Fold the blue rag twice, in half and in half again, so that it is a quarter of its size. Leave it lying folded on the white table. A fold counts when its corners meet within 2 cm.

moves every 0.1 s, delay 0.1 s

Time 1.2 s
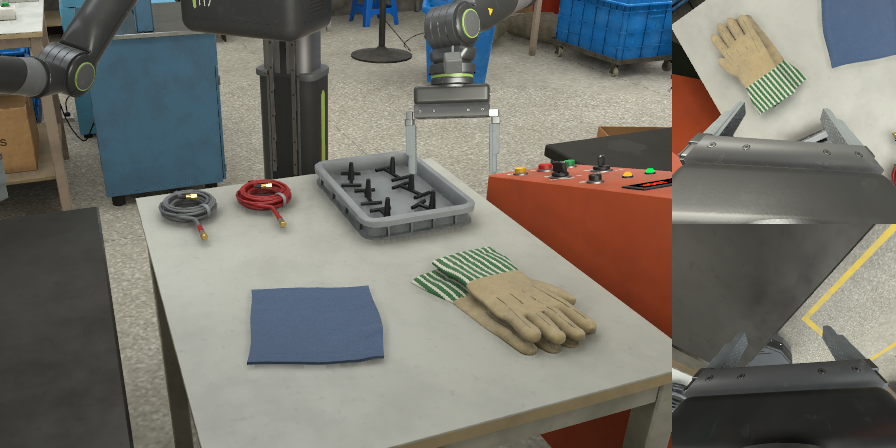C527 R336626536500600500410500543110e360587603 L542601491502591459402510517110e581541574

L513501452492487503500
L505507456495488504500
L496512461498489504500
L485516466501490504500
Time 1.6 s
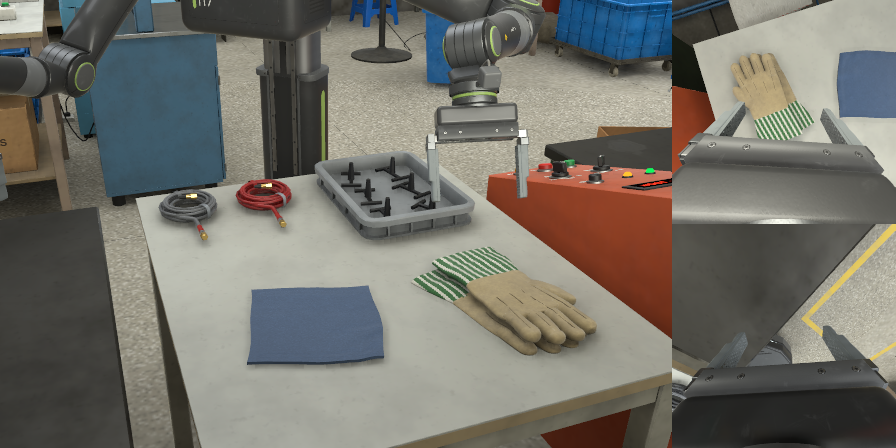C527 R336626536500600500410500543110e360587603 L545604470504589454400504499110e569562564

L475518471504492505500
L466518475506495505500
L459517480506498504500
L455514485507499503500
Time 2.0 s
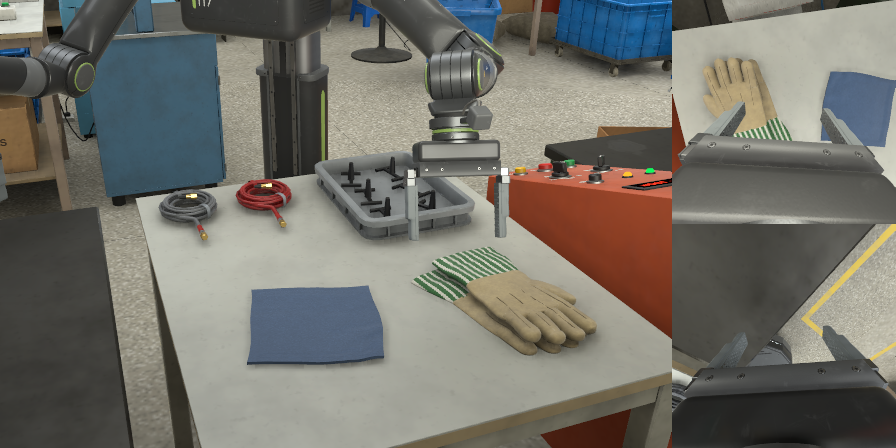C527 R336626536500600500410500543110e360588603 L531612458501592462400497491110e548575550

L454510489507500502500
L456507493507502502500
L461504496506503502500
L469502498504502501500
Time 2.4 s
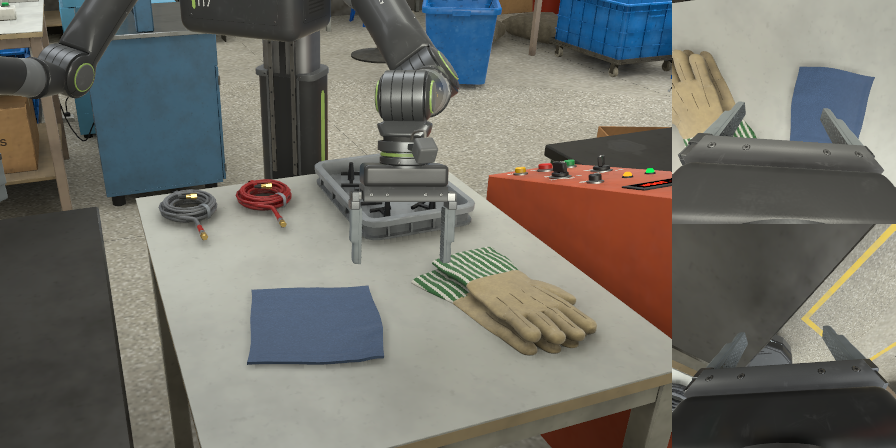C527 R336626536500600500410500543110e360588603 L512616454497596472400495492110e530577540

L478500500503501500500
L487499501502501500500
L494499501
hold
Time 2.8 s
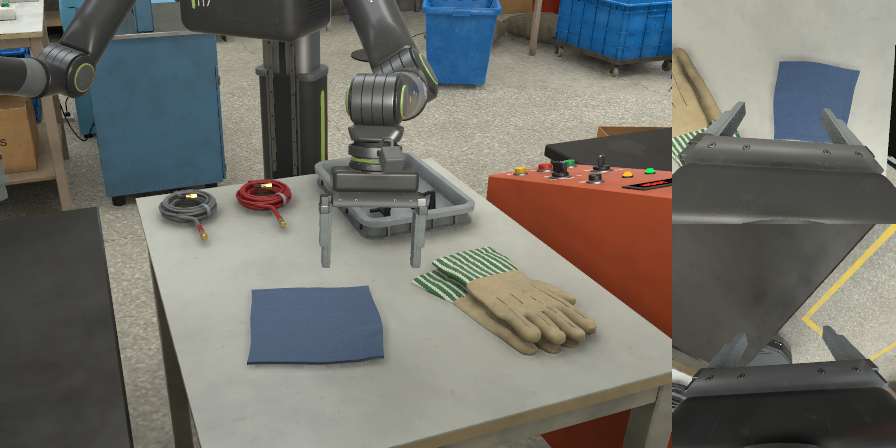C527 R336626536500600500410500543110e360588603 L506617454497597476400495494110e524576538

hold
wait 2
L500498503
L500497504
hold
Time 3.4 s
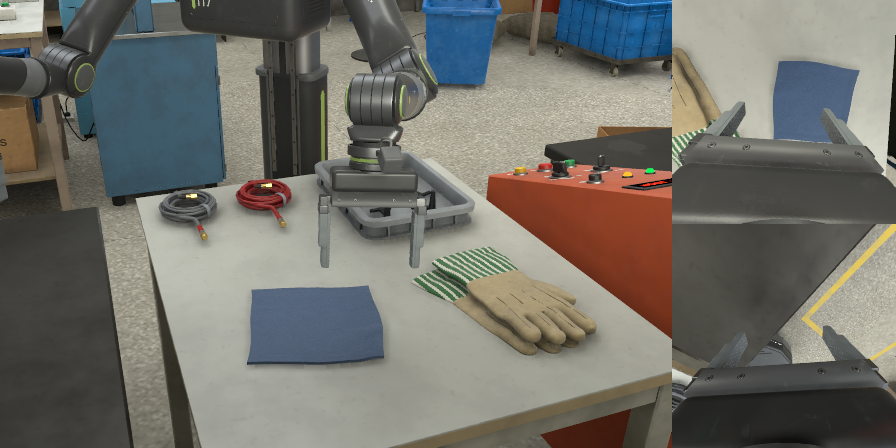C527 R336626536500600500410500543110e360588603 L506617454497597476400495494110e524577538

hold
hold
L501505502500500500460
L502513503500500501460
L503521504500500501460
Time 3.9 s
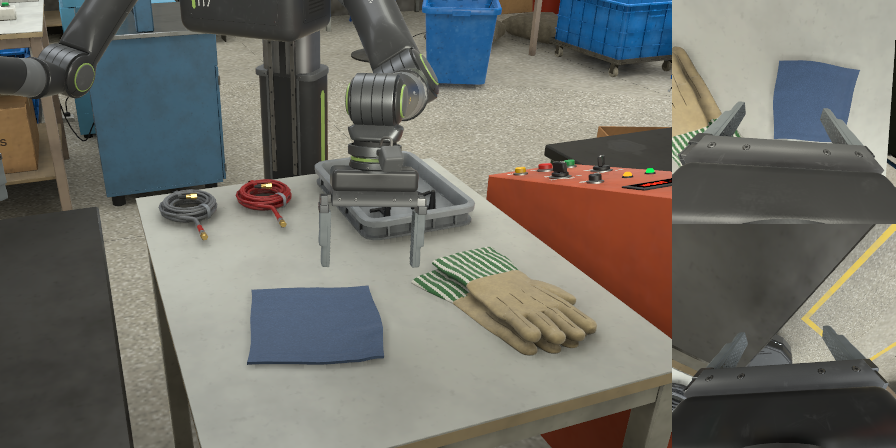C527 R336626536500600500410500543110e360588603 L506619454497597476400495494110e525577539

L503526504
L502529504499501499460
L501528503499501500460
L501522502500500500464
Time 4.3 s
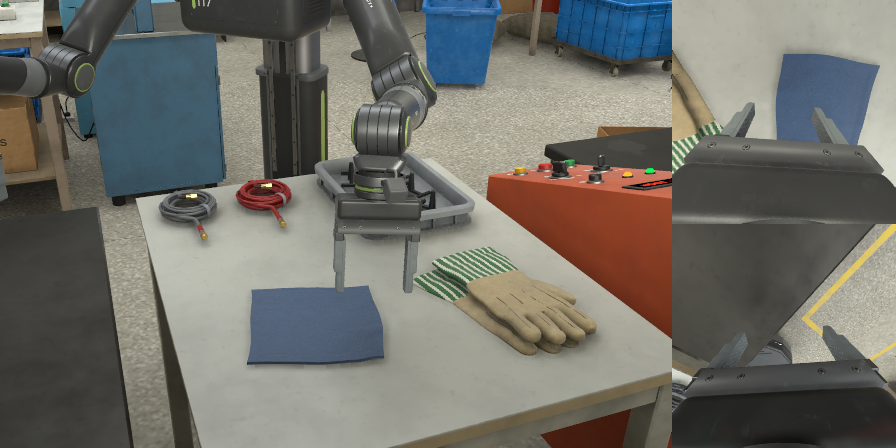C527 R336626536500600500410500543110e360588603 L507631455496597475400495494069e524581541

L500516502
L499508502
hold
hold
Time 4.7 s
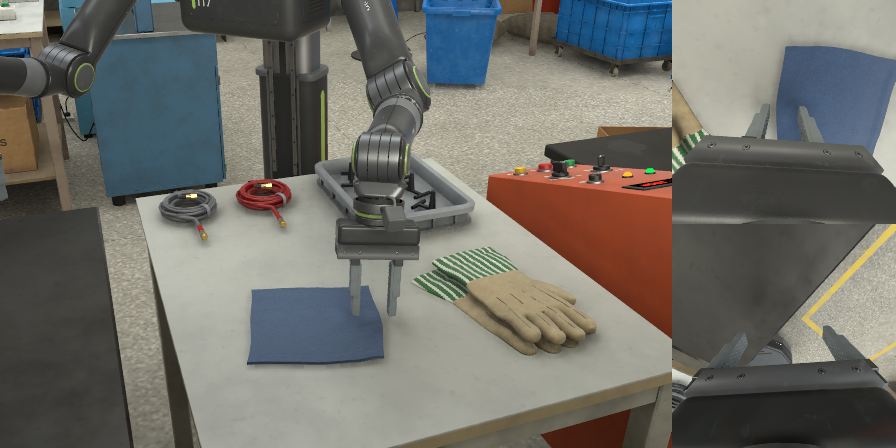C527 R336626536500600500410500543110e360588603 L508637455496597476400495494040e522582541

hold
L500500502
L500503502
L500504502
L500504501
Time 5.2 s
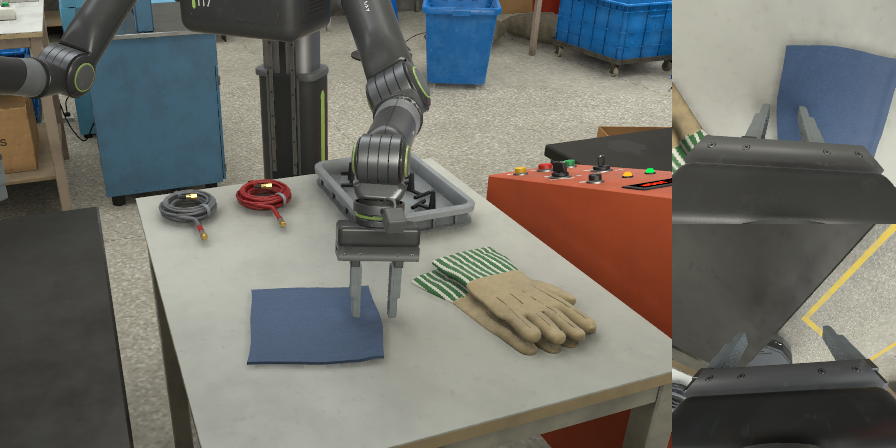C527 R336626536500600500410500543110e360588603 L508638455496597476400495494040e522583542

L499504501
L499503502
L500505502
L500508502
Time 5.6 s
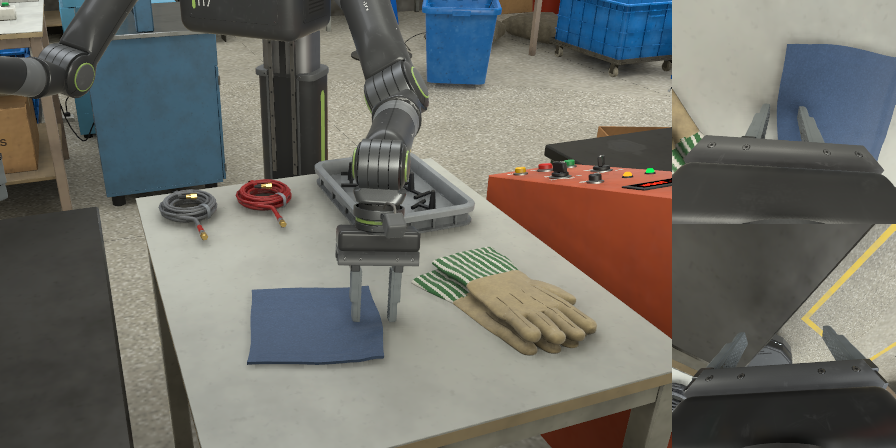C527 R336626536500600500410500543110e360588603 L508639455496597475400495494040e521582541

L500499502
hold
L500500501
hold
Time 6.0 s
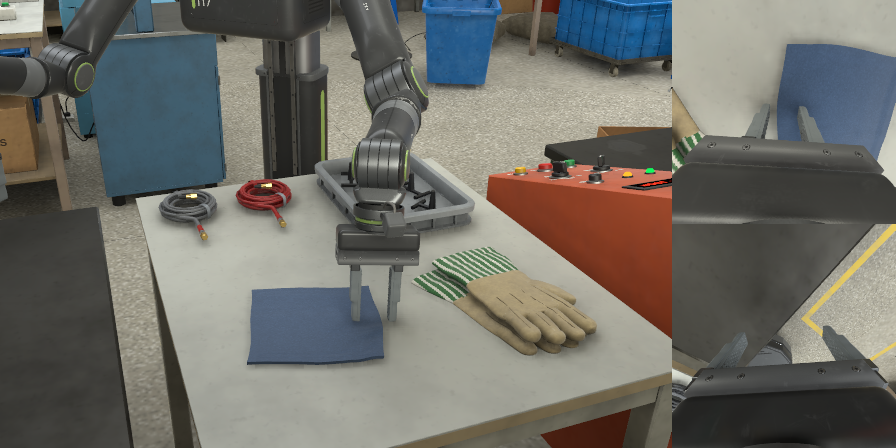C527 R336626536500600500410500543110e360588603 L508639455496597476400495494040e521582541

hold
hold
L500500502
L499501502500501500492
L498501502
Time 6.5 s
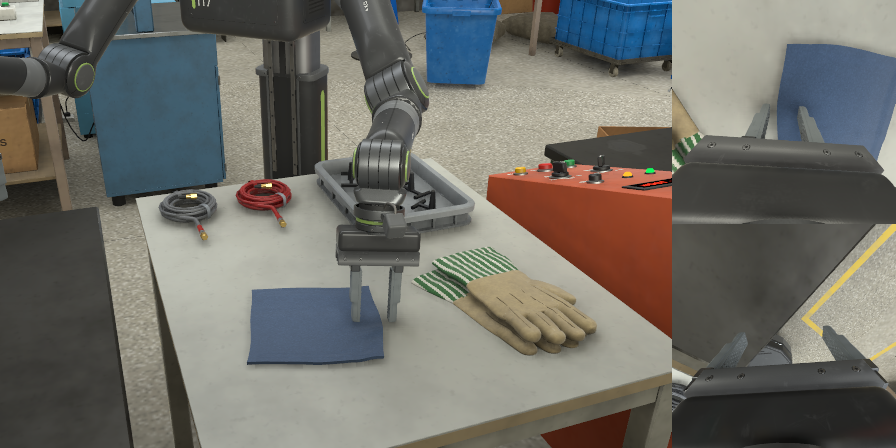C527 R336626536500600500410500543110e360588603 L508639455496597476400494494040e521582541

L496501502500500500484
L494501502
L495500502500500500490
L495500501500500500490
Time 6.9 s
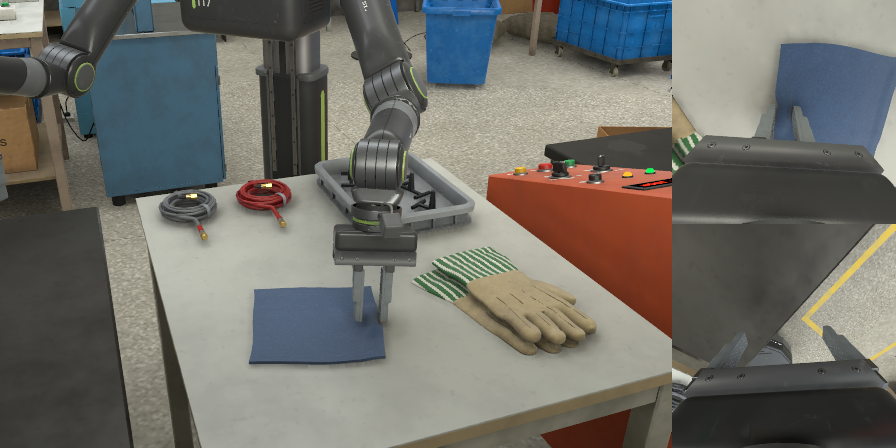C527 R336626536500600500410500543110e360588603 L506639455496597475400494495019e521583541

L495501501500500500491
L494501502
L494501502
hold
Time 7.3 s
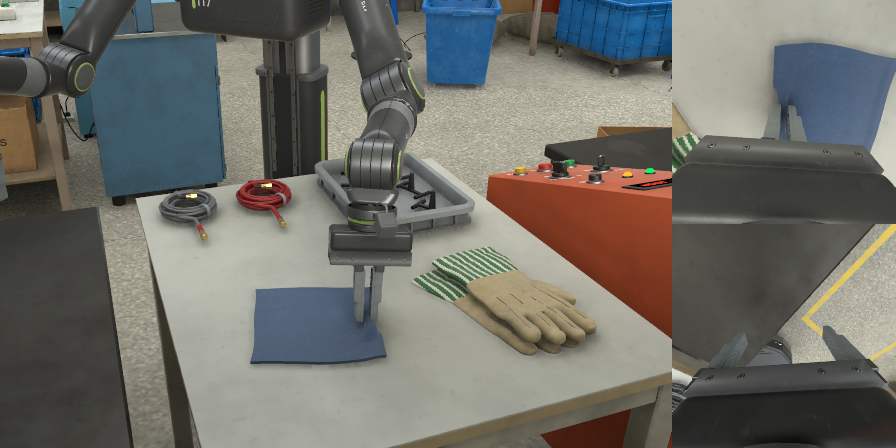C527 R336626536500600500410500543110e360588603 L504639455496597475400494495009e519583541

L497500501
hold
L498501502
hold
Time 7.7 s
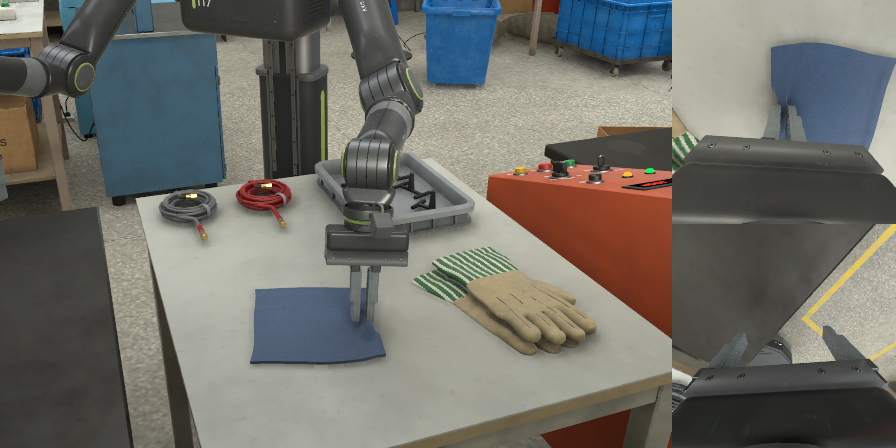C527 R336626536500600500410500543110e360588603 L504639455496597475400494495009e519583541

hold
L498495502500499498500
L496489501500498496500
L492483500500498496500
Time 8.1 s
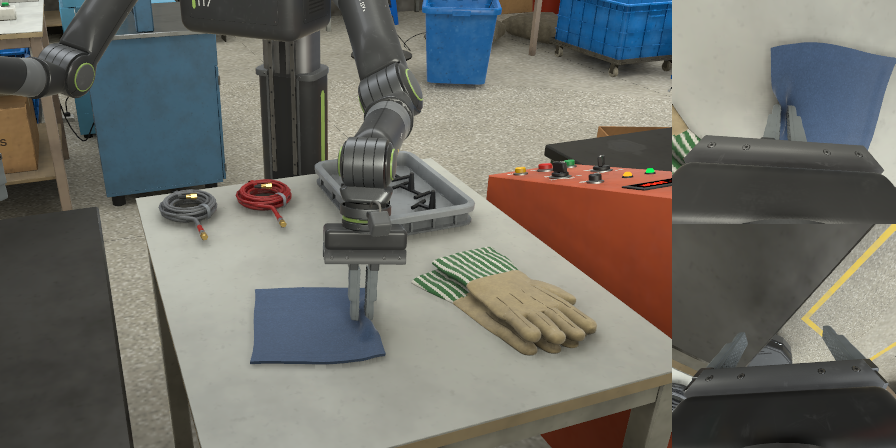C527 R336626536500600500410500543110e360588603 L503638455499597476400497493009e518583541

L488479501500499497500
L482478500501499497500
L476480499501498496500
L469485498500498496500
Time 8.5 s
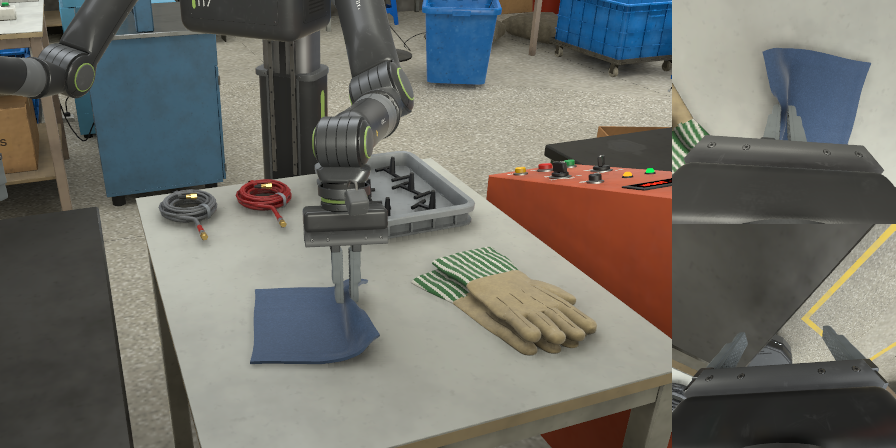C527 R336626536500600500410500543110e360588603 L495629454504597476400502491009e512581538

L464492498500498496500
L465499498500499496500
L468505499500499496500
L474508500500498496500
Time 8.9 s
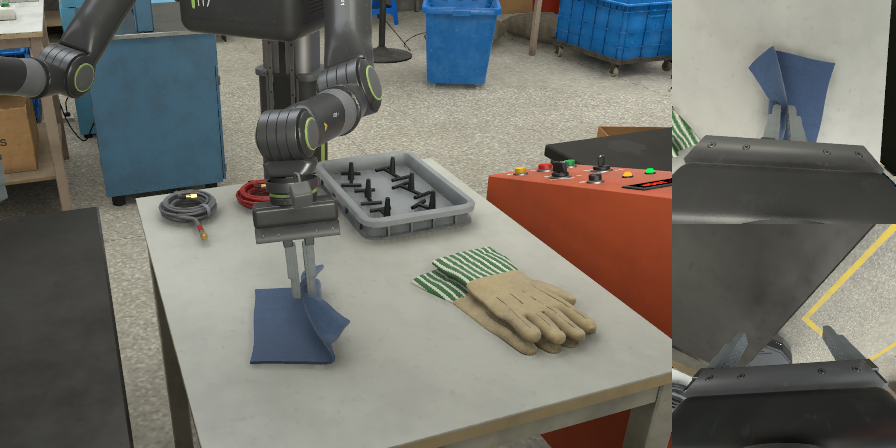C527 R336626536500600500410500543110e360588603 L480629453511597477401508489009e498578535

L480509500500498497500
L486508500500499497500
L490506501500499497500
L495503502500499498500
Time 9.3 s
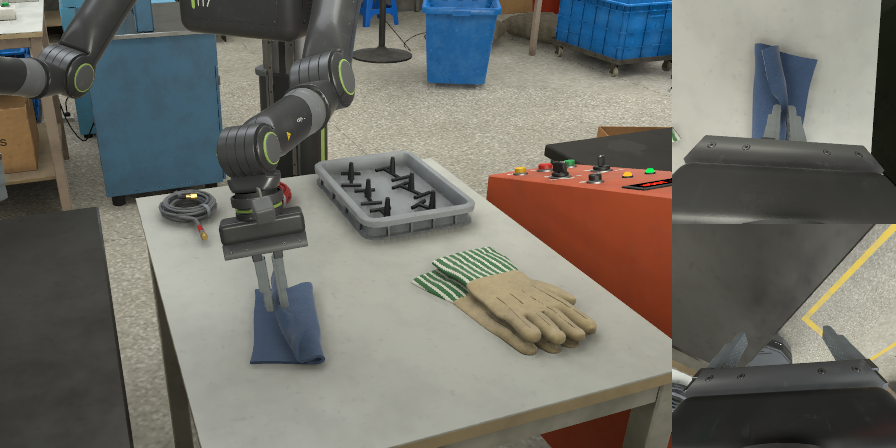C527 R336626536500600500410500543110e360588603 L473633452516596478402513487009e488574534

hold
L500498503500500500500
hold
hold
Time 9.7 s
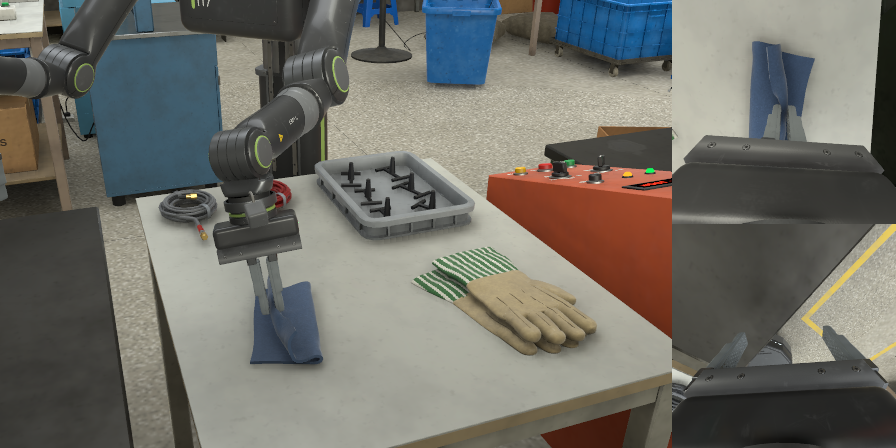C527 R336626536500600500410500543110e360588604 L473633452517596478402514486009e488574534

hold
L504498502
L506498502500500500507
L505499503
hold
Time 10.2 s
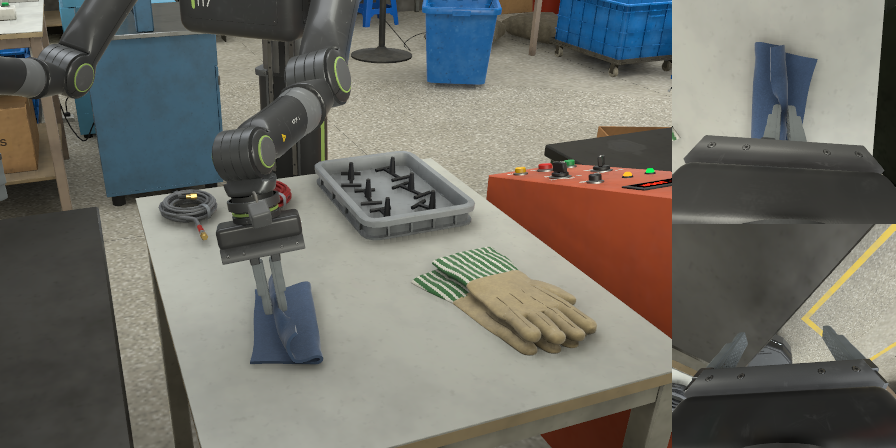C527 R336626536500600500410500543110e360588604 L474633452517596478402514486009e489574534

hold
L500497502500501500510
L497492502501505499500
L495486502501509498518
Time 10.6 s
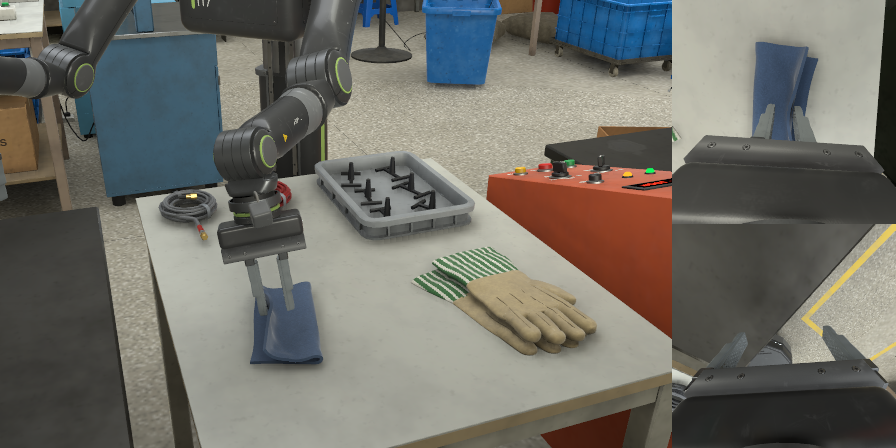C527 R336626536500600500410500543110e360588604 L474632452517596478402515490026e489574534

L496480502502516496500
L499478503504522495500
L501483509504524496500
L503490516504524498500
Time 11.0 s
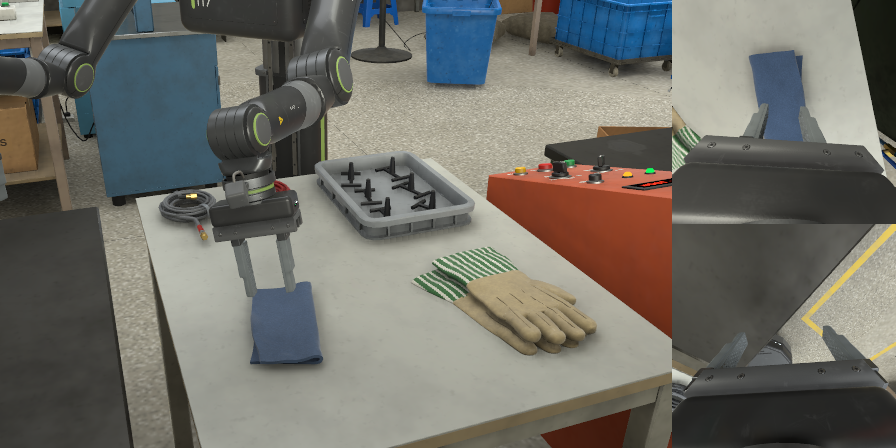C527 R336626536500600500410500543110e360588604 L473624453516596478404521520044e491576534

L504496520504525498500
L505498521505527498500
L505500523505529498500
L505502523505531498500
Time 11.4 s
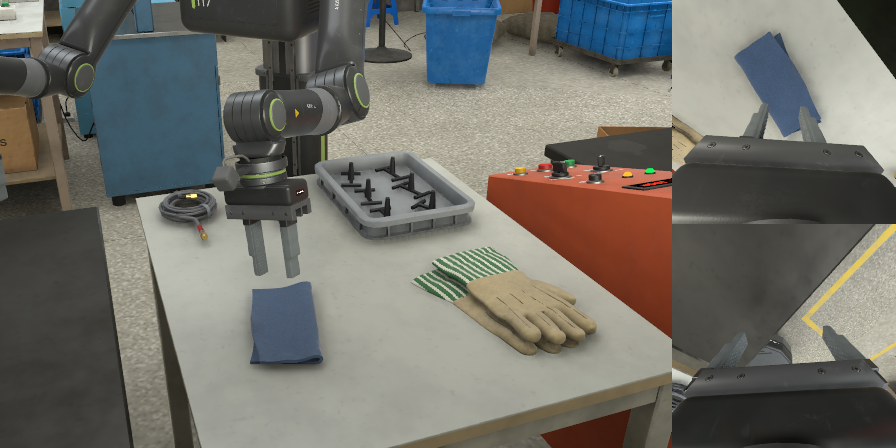C527 R336626536500600500410500543110e360588604 L475623462510597479421521558044e499584540

L505505523505531498500
L505507522505531498500
L505510520505530498500
L504512517505528498500
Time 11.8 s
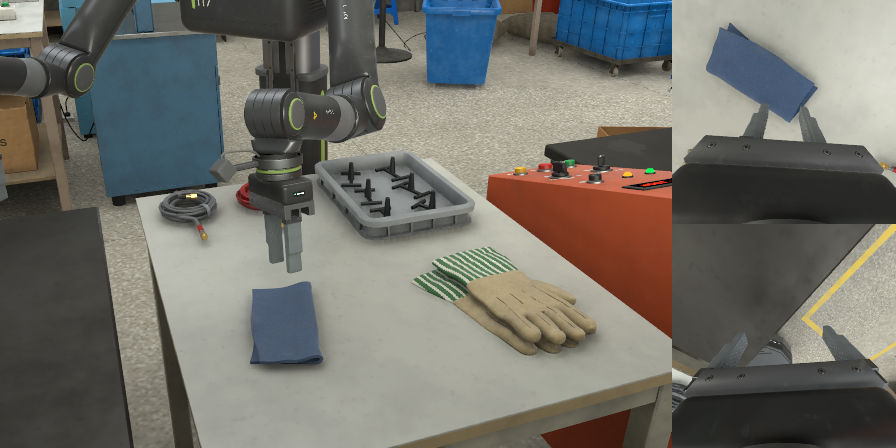C527 R336626536500600500410500543110e360588603 L477627471504598483458517589044e505590545

L503514513505526498500
L502515509504523498500
L500515505502514499500
L499514502
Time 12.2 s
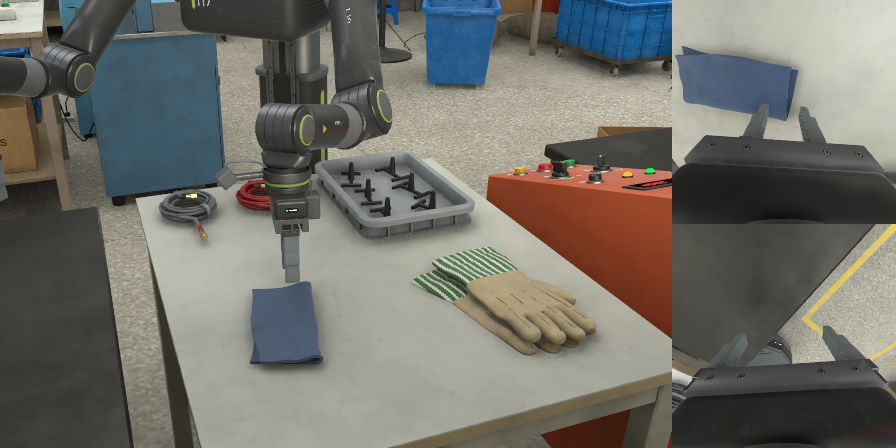C527 R336626536500600500410500543110e360588603 L478634475501599488489512599044e507593548

L500508501
L501501502500500500500
L500499502
L500499501
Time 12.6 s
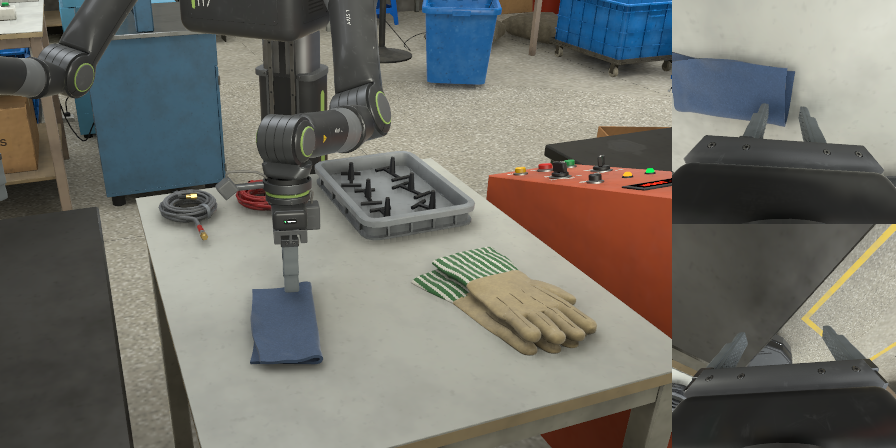C527 R336626536500600500410500543110e360588603 L478636475501599488490512599044e507593548

hold
L500501501
L500503501
L500504501
L500503501
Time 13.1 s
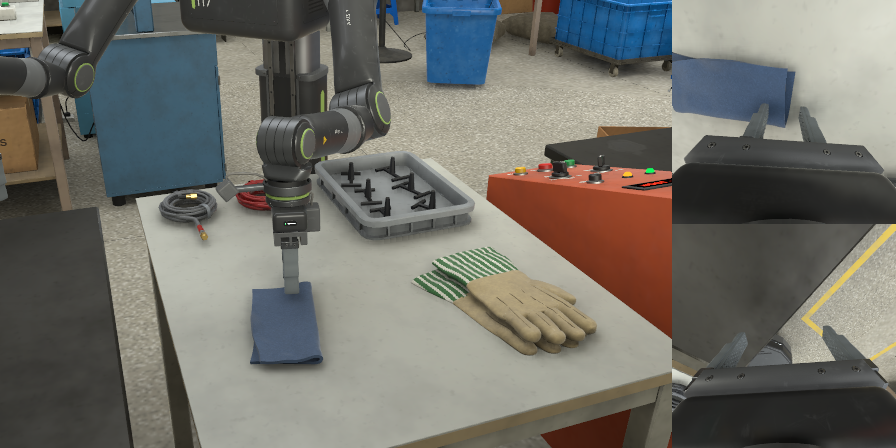C527 R336626536500600500410500543110e360588603 L478638475501599488490512599044e506593548

L500503502
L500503502
L500504501
L500504501
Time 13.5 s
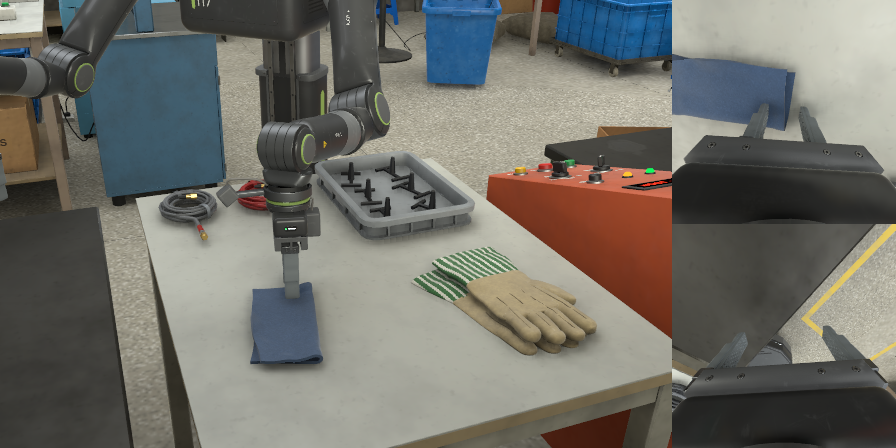C527 R336626536500600500410500543110e360588603 L478639475501599488490512599044e506594548

L500499501
hold
hold
L500499502
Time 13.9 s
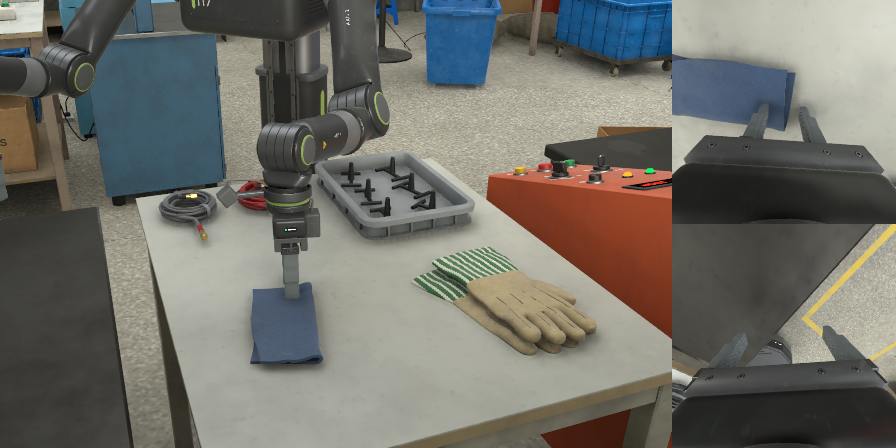C527 R336626536500600500410500543110e360588603 L478639474501599488490512599044e506594548

hold
hold
L500500501
L500501501500500500491
L500500499
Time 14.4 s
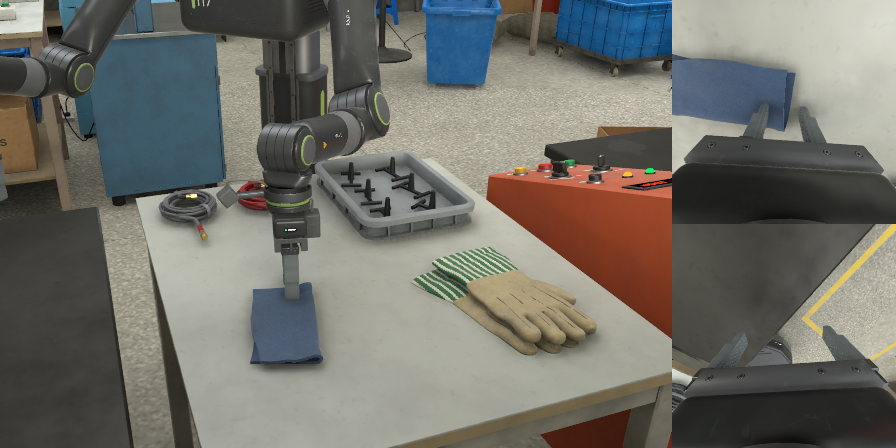C527 R336626536500600500410500543110e360588603 L478639475501599488490512599044e506594549

L500500497500500500482
L501500496
L501500496500500500477
L501499497
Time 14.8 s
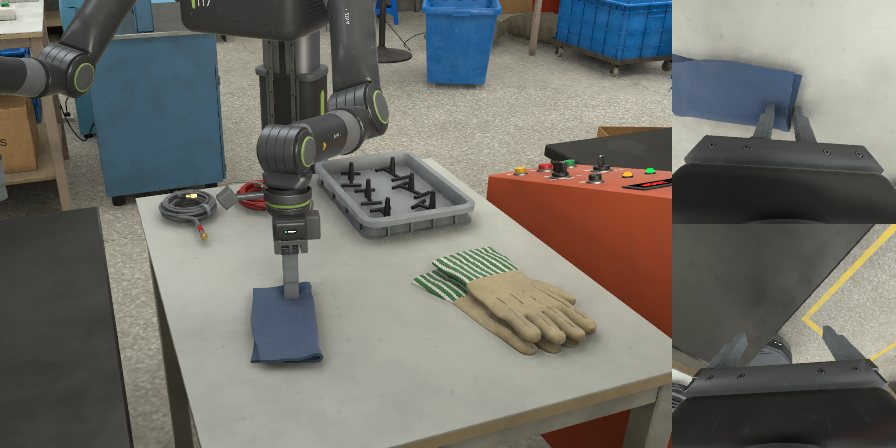C527 R336626536500600500410500543110e360588603 L478639472501599488490512599018e505592547

L501499497500500500491
L501500496
L501500496500500500495
L501500497500500500495
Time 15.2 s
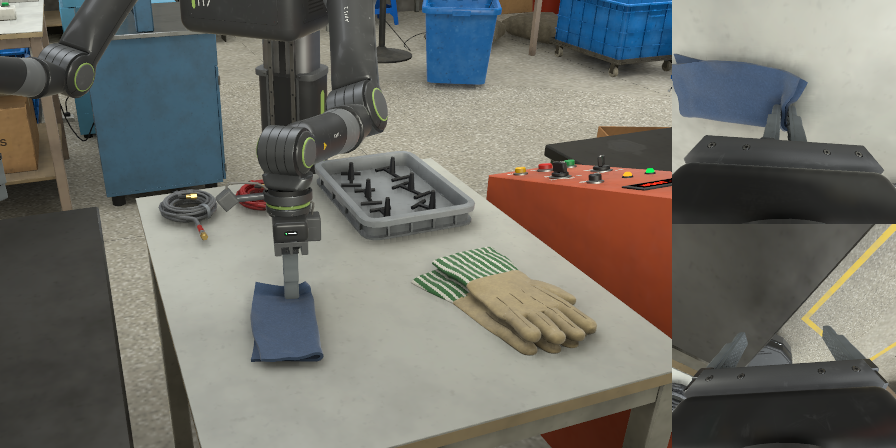C527 R336626536500600500410500543110e360588603 L478639471501599488490512599006e505591545

hold
hold
hold
L500495499497500500500
L501488496494500499500
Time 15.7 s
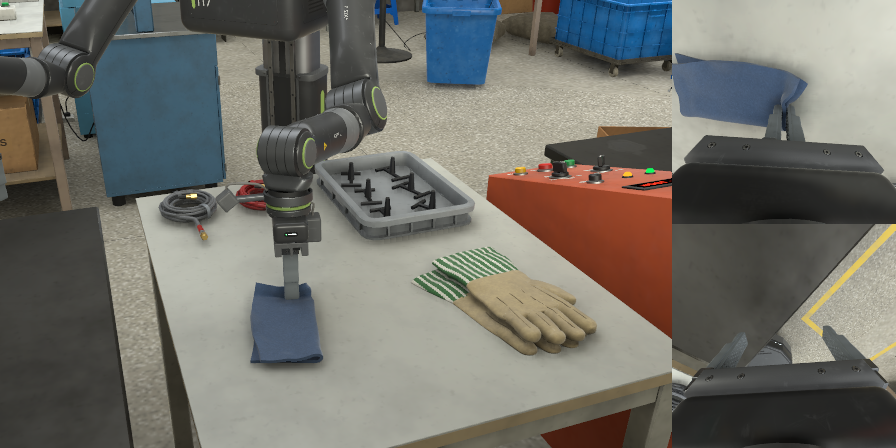C527 R336626536500600500410500543110e360588603 L478639470501599488490512599006e505591545

L502481493493500499500
L502477489493500499500
L502477480493500499500
L503479472493500499500
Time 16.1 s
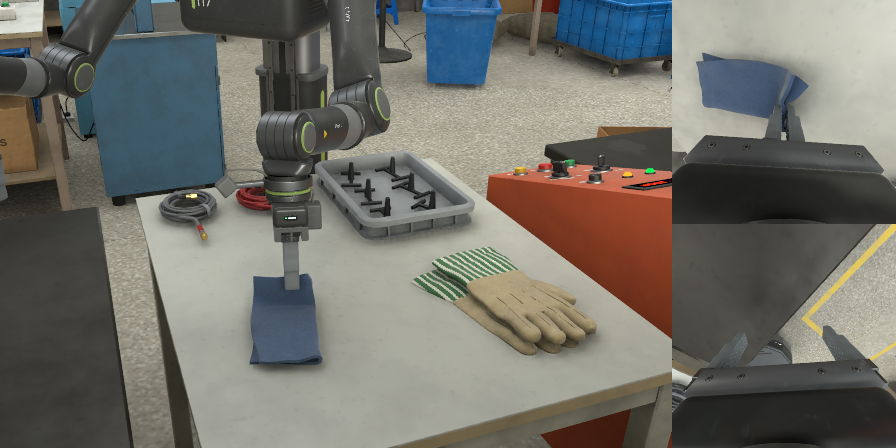C527 R336626536500600500410500543110e360588603 L479631465503597478490522597006e506589544

L503488467493500500500
L503498465493500500500
L504505469493500499500
L503508476493500499500
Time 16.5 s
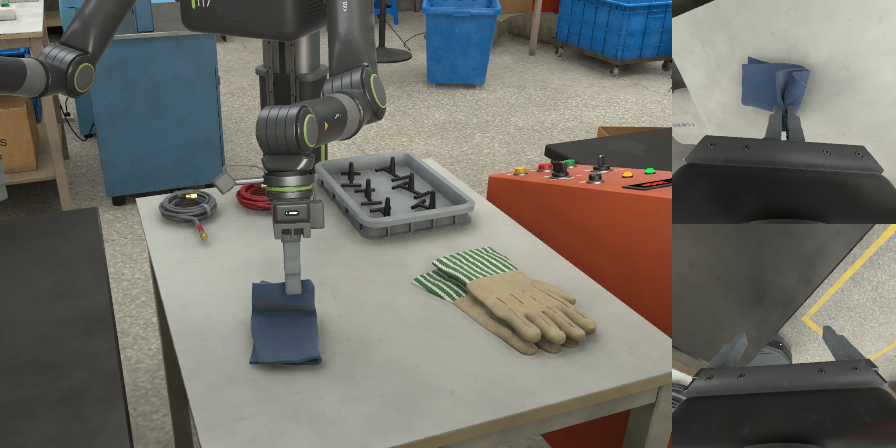C527 R336626536500600500410500543110e360588603 L480628450503595469490532594006e502580537

L502508483493500499500
L501506489493500499500
L500504496495500500500
L500501500
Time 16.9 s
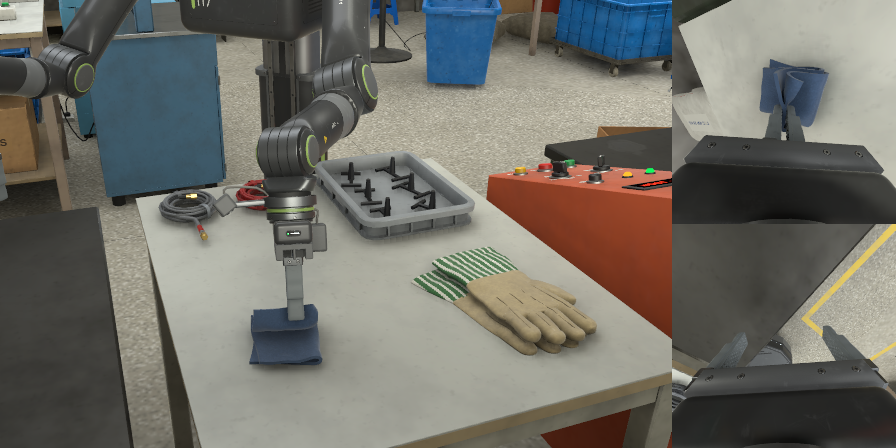C527 R336626536500600500410500543110e360588604 L481632443504592460491540591006e499579536

hold
hold
hold
L501499498
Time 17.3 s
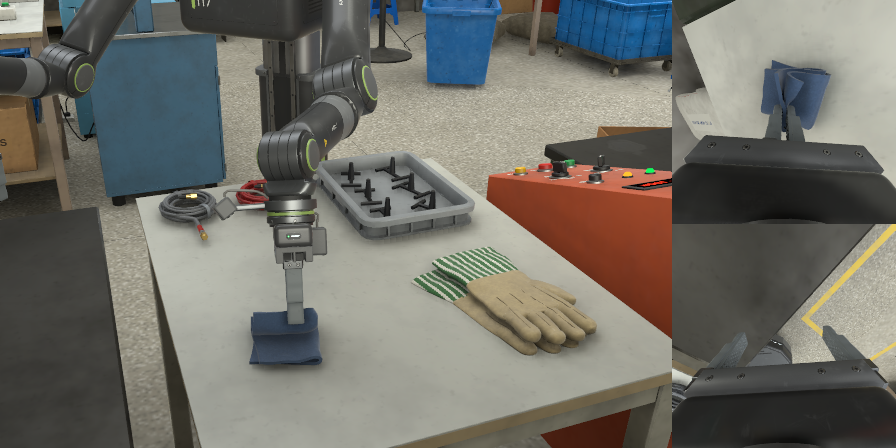C527 R336626536500600500410500543110e360588604 L481632443504591460491541591006e499579536

L501499495
L501498493
L501497494499500500513
L500497498
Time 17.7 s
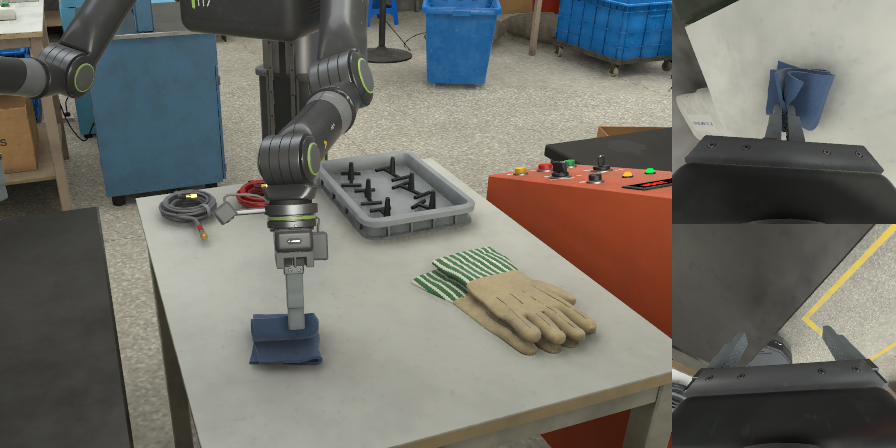C527 R336626536500600500410500543110e360588603 L481632439504591459491541591006e497574533

L500498501
hold
hold
hold
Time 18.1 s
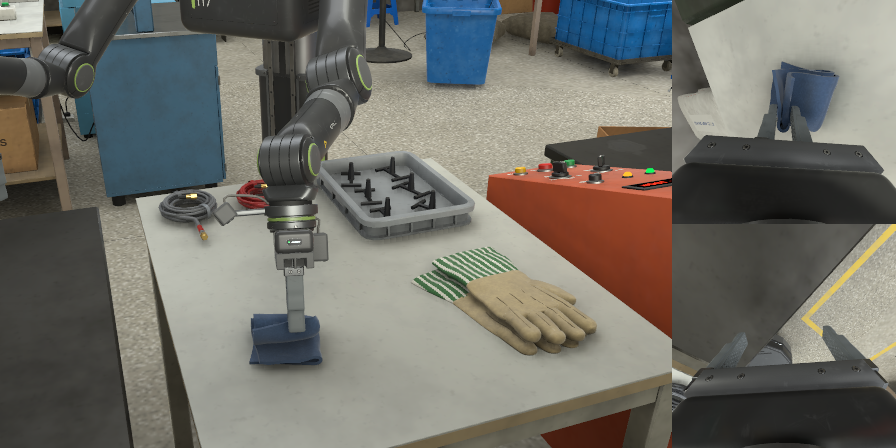C527 R336626536500600500410500543110e360588604 L481632439504591459491541591019e497574533

L500497503500500500507
L500492501
L501486498500500500524
L501480499
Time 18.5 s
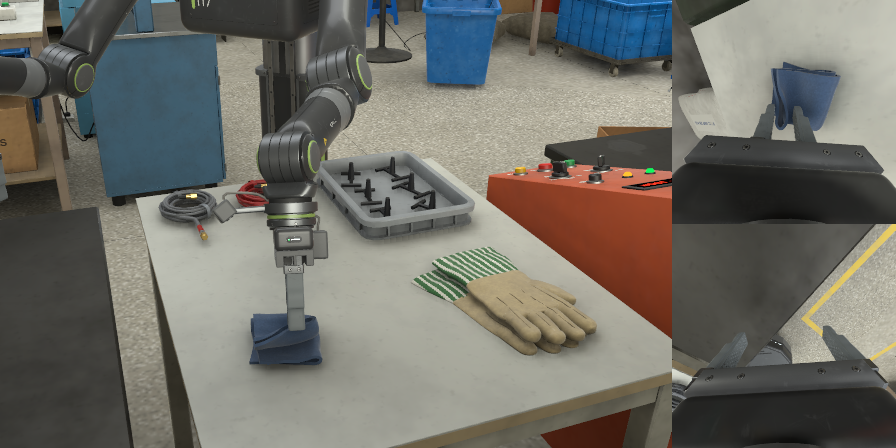C527 R336626536500600500410500543110e360588604 L482629438504591459491541591040e497572532

L500477502500500500540
L500475505500500500540
L500474506500500500540
L501473511500500500532
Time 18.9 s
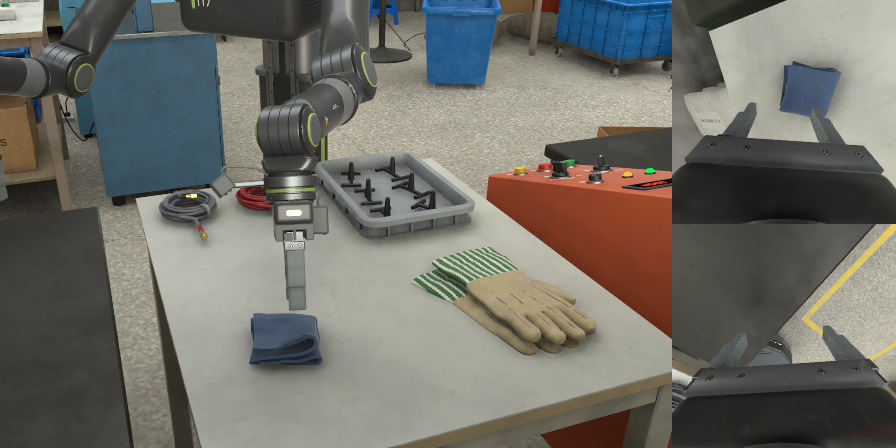C527 R336626536500600500410500543110e360588604 L482619438504591459491541591093e500573532

L502474516
L503478519
L503484519
L501491513
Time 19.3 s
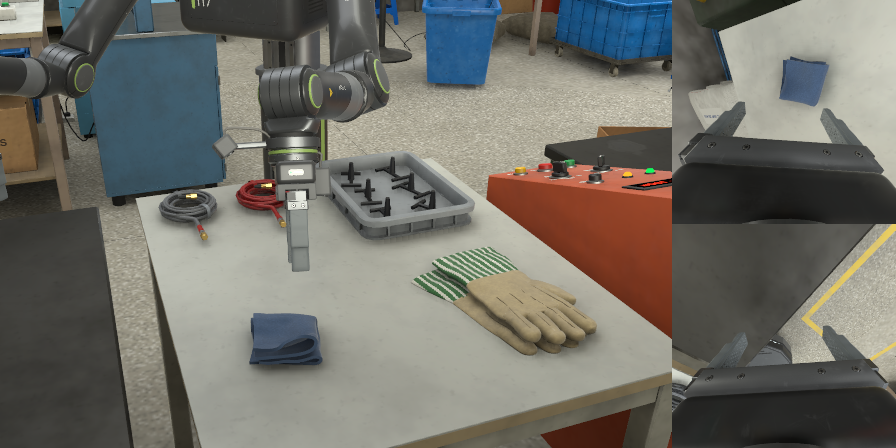C527 R336626536500600500410500543110e360588604 L483610445504591459491541591110e506578535

hold
L500499502
hold
L500499501500499500460
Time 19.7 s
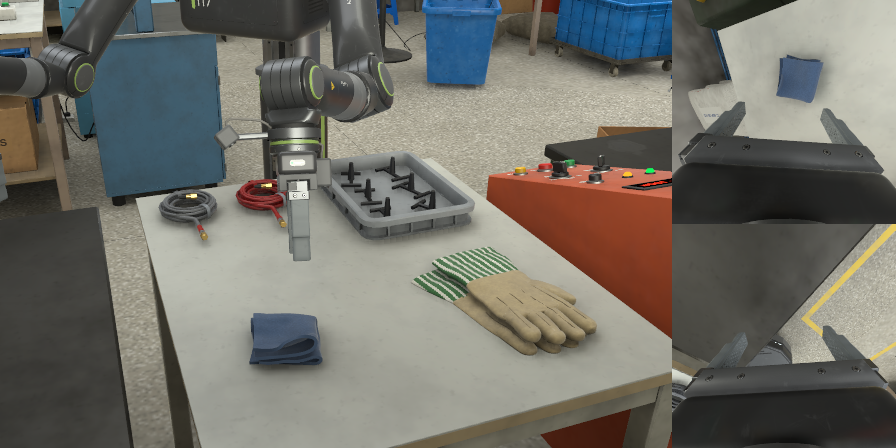C527 R336626536500600500410500543110e360588603 L483609446504591459491541591110e506578535

L498501498499492504460
L495503495498484508460
L494505492497479511500
L494506491496477512460
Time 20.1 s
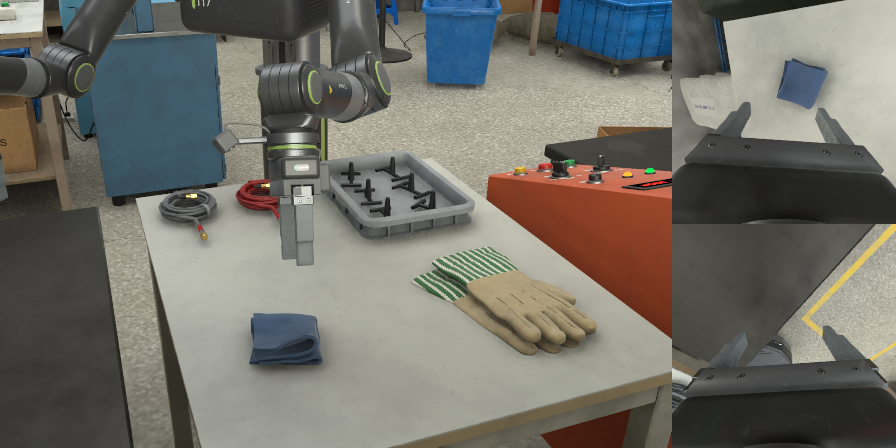C527 R336626536500600500410500543110e360588603 L481611444503591458467541585080e504577535

L494509491496474514466
L494511491496471515500
L495512491495468516500
L496512491495467517500
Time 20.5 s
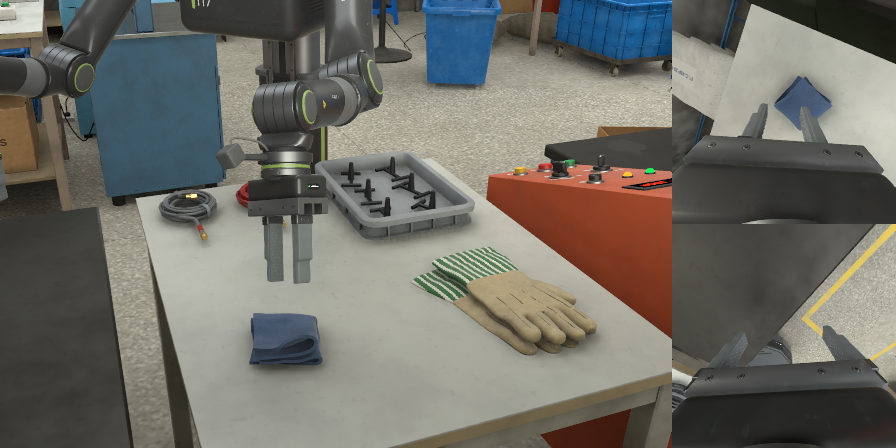C527 R336626536500600500410500543110e360588603 L479616439502588453426533559046e501576534

L497513492495468517500
L498513494496470516500
L499513496496473514500
L500511496496475513500
